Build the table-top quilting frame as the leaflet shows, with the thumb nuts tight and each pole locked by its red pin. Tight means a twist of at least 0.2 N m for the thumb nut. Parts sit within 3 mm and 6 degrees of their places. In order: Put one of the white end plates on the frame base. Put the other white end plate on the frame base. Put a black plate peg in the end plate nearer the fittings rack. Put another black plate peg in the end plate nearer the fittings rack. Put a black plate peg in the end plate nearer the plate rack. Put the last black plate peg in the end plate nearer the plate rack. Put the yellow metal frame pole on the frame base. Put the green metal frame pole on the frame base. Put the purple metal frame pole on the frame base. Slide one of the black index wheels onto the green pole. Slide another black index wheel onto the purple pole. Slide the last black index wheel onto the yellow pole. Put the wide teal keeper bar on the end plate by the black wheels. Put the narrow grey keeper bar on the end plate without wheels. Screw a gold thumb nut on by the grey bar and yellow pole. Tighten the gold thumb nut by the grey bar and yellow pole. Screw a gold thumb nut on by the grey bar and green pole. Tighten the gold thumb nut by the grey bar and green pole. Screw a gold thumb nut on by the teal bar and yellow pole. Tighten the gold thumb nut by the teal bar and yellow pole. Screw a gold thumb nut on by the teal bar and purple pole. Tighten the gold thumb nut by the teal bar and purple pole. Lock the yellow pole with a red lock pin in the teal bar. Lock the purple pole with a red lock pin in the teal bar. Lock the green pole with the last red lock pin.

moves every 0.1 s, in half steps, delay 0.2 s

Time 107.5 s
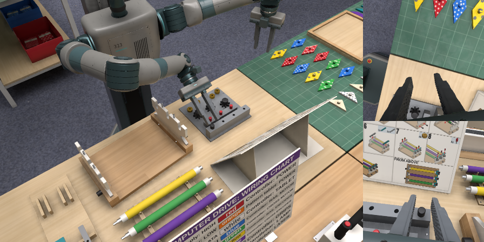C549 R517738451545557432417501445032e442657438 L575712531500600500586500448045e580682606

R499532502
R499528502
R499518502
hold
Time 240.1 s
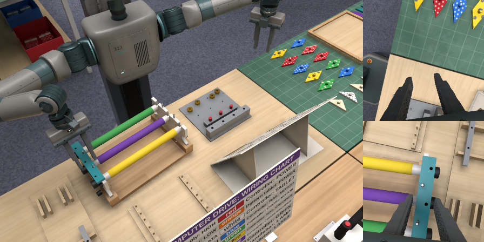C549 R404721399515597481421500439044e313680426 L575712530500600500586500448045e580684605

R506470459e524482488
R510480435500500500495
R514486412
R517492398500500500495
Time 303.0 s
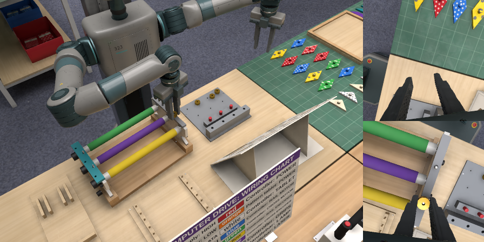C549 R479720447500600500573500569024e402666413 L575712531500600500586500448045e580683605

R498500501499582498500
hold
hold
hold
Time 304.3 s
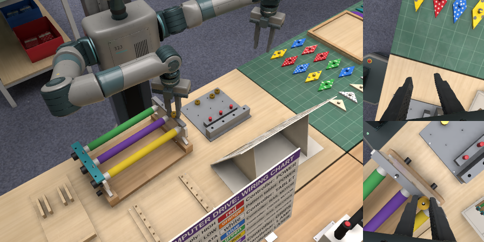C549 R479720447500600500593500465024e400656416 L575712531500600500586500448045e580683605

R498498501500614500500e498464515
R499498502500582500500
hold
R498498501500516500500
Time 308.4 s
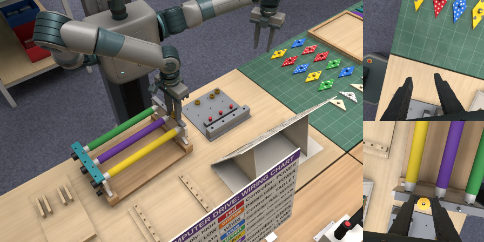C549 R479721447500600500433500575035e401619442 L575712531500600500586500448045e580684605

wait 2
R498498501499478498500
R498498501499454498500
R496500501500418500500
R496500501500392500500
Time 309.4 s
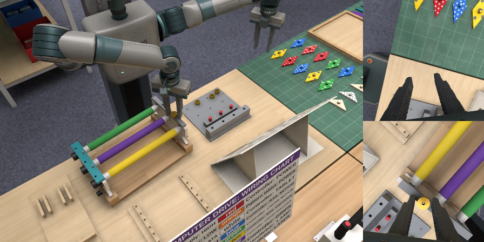C549 R479721447500600500404500527035e399626434 L575712531500600500586500448045e580684605

R498498501500364500500
R498498501500364500500e501554463
R498498501502364499500
R496498501502364499500e501550471
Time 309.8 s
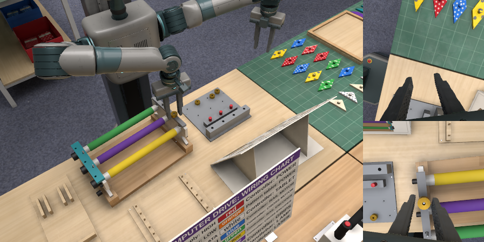C549 R479720447500600500413500451035e398635427 L575712531500600500586500448045e580683605

R496500501499364498500
R496500501499364498500
R498498501500364500500
R498498501500364500500e509546479
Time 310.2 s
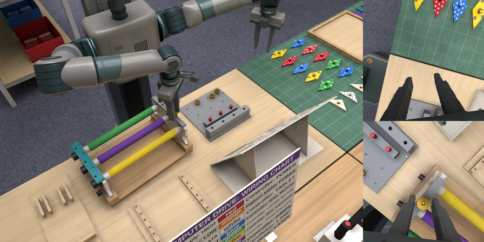C549 R479720447500600500473500404035e398643422 L575712531500600500586500448045e580684605

R498498499500364500500
R496498501500364500500
R496498501500364500500e510542483
R496500501500364500500
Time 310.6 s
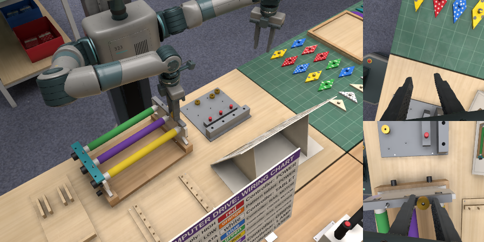C549 R479720447500600500549500413035e399651418 L575712531500600500586500448045e580684605

R498500501500364500500
R497500503500364500500
R499498502500364500500e512538491
R497498503500364500500
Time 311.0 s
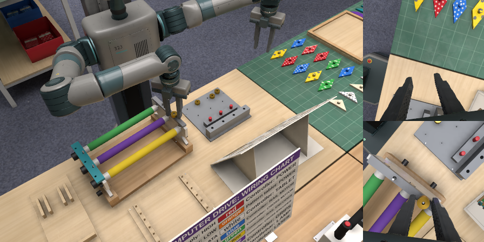C549 R479720447500600500596500473035e400658415 L575712531500600500586500448045e580683606

R496498501500364500500
R498498501500364500500e513534493
R498500501500364500500
R496500499498366501500
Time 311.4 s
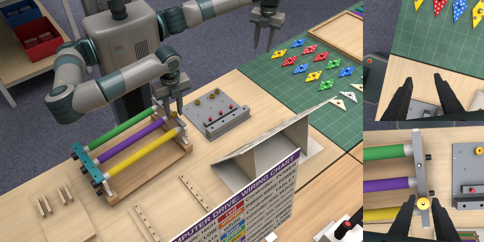C549 R479720447500600500587500549035e401664413 L575712531500600500586500448045e580684605

R496498499499384498500
R496498499499410498500
R498498501500444500500
hold
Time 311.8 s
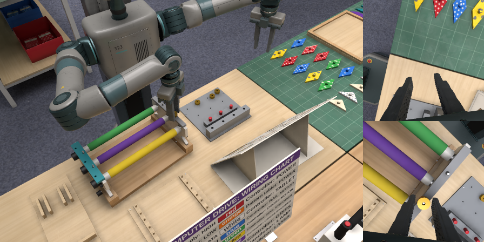C549 R479720447500600500530500595035e403670412 L575712531500600500586500448045e580683606

hold
hold
R496498501
hold
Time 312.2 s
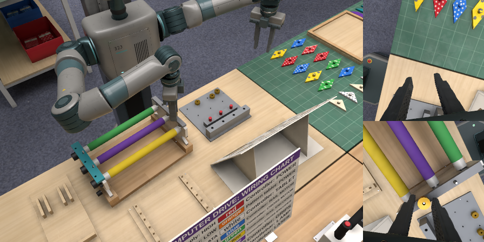C549 R479720447500600500506500600035e404672412 L575712531500600500586500448045e580683606

hold
R496498501500500500484
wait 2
R498498501
hold
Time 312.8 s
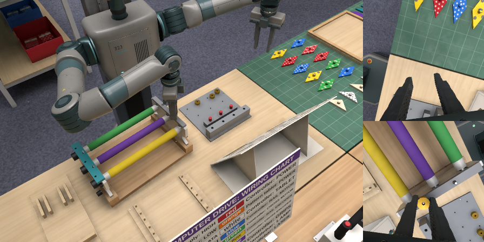C549 R479720447500600500506500600023e404671412 L575712531500600500586500448045e580683606

hold
R498498501500538500500e497488503
R498498501500576500500
R498498501499606498500
R498500501500616500500
R498498501500618500500e493470506
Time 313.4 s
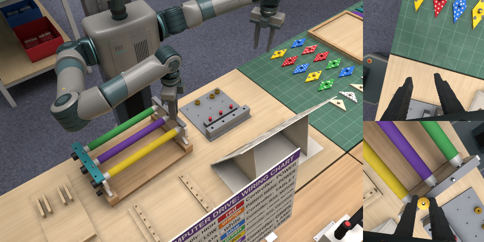C549 R479720447500600500523500597024e403670412 L575712531500600500586500448045e580684605

R498498501500620500500
R498498501500620500500
R498498501500614500500
R498498501500582500500
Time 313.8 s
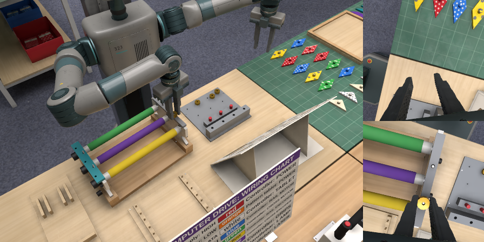C549 R479720447500600500578500562024e402665413 L575712531500600500586500448045e580683605

hold
hold
hold
hold
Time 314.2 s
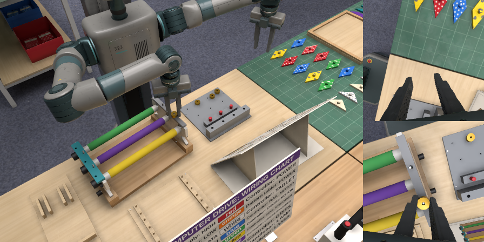C549 R479720447500600500599500516024e401662414 L575712531500600500586500448045e580683605

hold
R498498501500538500500e499486504
R498498501500576500500
R498498501500606500500
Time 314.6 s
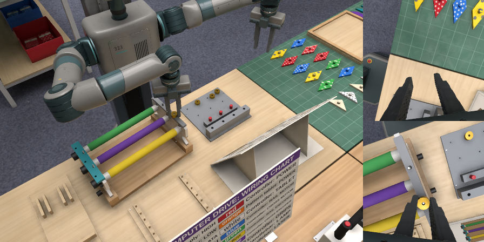C549 R479720447500600500599500513024e401661414 L575712531500600500586500448045e580683605

R496498501500616500500
R496498501500618500500e495464512
R496498501500620500500
R496498501500620500500
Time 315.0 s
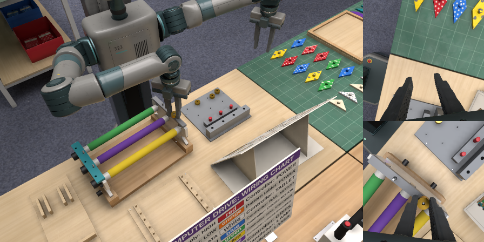C549 R479720447500600500590500457024e400657416 L575712531500600500586500448045e580683606

R496498501500614500500
R496498501500580500500
R496498501500544500500
hold
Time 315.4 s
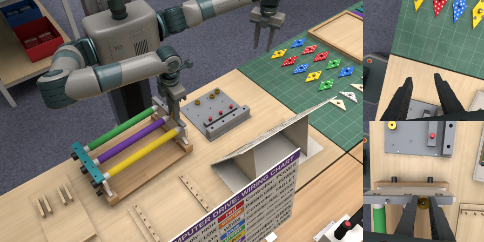C549 R479720447500600500544500410024e399651418 L575712531500600500586500448045e580683606

hold
hold
hold
R498498501500538500500e503484510
R497498503500576500500
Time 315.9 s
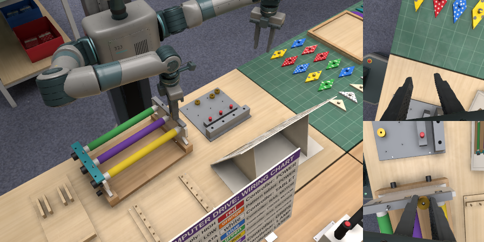C549 R479720447500600500533500406024e398650418 L575712531500600500586500448045e580683606

R497498503500606500500
R497498503500616500500
R497498503500620500500e502458524
R497498503500620500500
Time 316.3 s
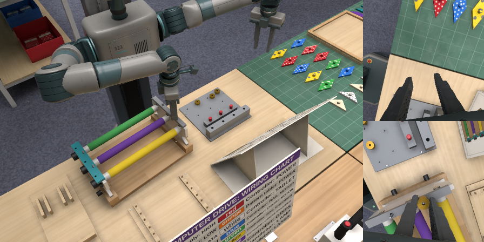C549 R479720447500600500501500400024e398646420 L575712531500600500586500448045e580683606

R497500503500620500500
R497498503500614500500
R496498501500582500500
R496498501502546499500
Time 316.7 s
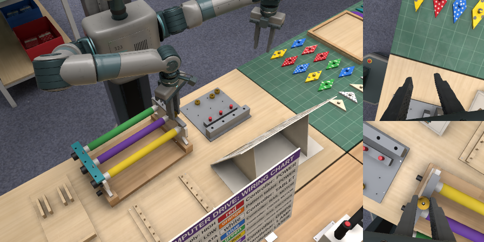C549 R479720447500600500438500422024e398639424 L575712531500600500586500448045e580683606

hold
hold
hold
R497498503500502500500
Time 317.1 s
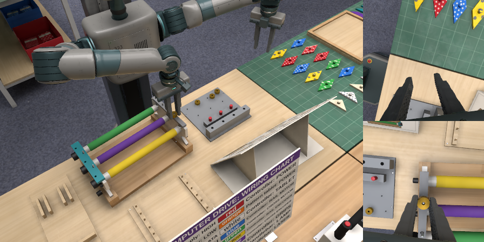C549 R479720447500600500415500448024e398636426 L575712531500600500586500448045e580683606

hold
hold
R497498503500526500500e505486511
R497498503500552500500
R496498501500572500500
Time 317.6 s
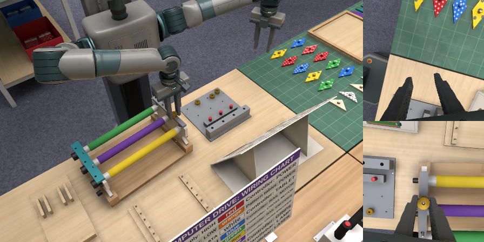C549 R479720447500600500414500449024e398636426 L575712531500600500586500448045e580683606

R496498501500578500500
R496498499500580500500
R496498501500576500500
R496498501500556500500
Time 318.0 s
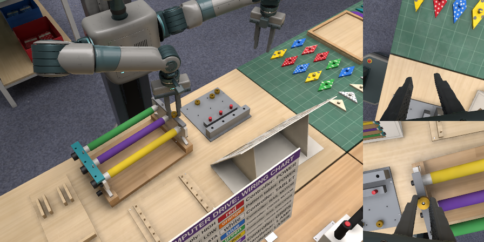C549 R479720447500600500402500479024e398631429 L575712531500600500586500448045e580683606

R498498501
hold
hold
hold
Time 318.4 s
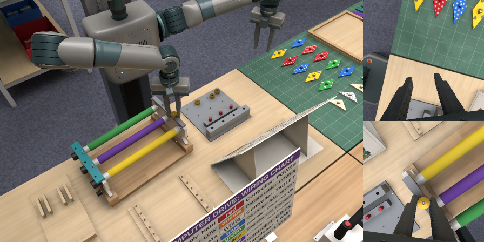C549 R479720447500600500401500513025e398628432 L575712531500600500586500448045e580683606

R498498499500526500500
R498498499500552500500
R498498501500572500500
R499498502500578500504e513466534
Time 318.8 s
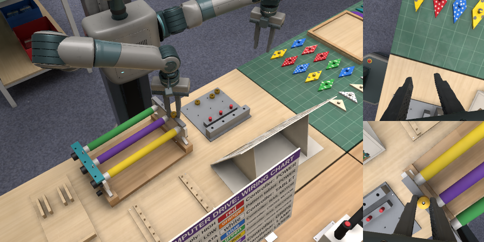C549 R479720447500600500401500517025e398627433 L575712531500600500586500448045e580683605

R498498501500578500500
R496496501500574500500
R496496501500552500504
hold
